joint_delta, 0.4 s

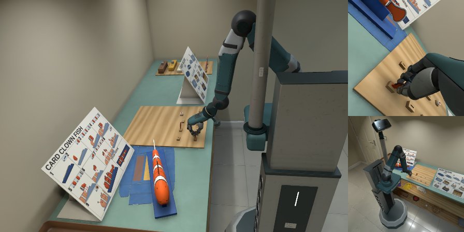R joints -78 35 137 -34 -15, 149 437 870, 18 8 -98, 0 100 8, 0, tips 15 38 125, 24 53 126, 6 54 125. Torso joints 673. Base. Camera -914 301 1637, 83 19 -52, 16 -98 -9

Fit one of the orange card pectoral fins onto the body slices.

R500488504508500499t501512496i498490497m499493497 B500500500
